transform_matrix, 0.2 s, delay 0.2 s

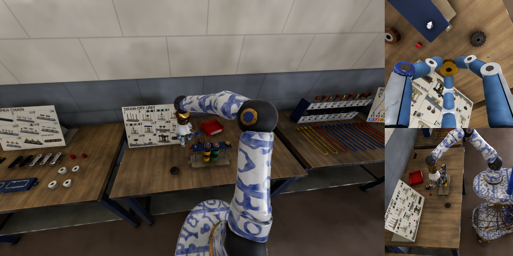R 514 152 1062, 0 0 -100, -36 93 0, 24, tips 0 -19 146, 16 10 146, -19 11 146. Base. Camera 23 145 1622, 73 -6 -68, -8 -100 0
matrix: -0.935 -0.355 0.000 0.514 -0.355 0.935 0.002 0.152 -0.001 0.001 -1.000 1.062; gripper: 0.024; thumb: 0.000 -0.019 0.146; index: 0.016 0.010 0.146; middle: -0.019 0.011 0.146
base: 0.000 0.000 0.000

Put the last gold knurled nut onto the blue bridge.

matrix: -0.487 -0.873 -0.006 0.506 -0.873 0.487 -0.006 0.114 0.008 0.002 -1.000 1.069; gripper: 0.009; thumb: 0.000 -0.010 0.142; index: 0.004 0.003 0.140; middle: -0.007 0.004 0.140
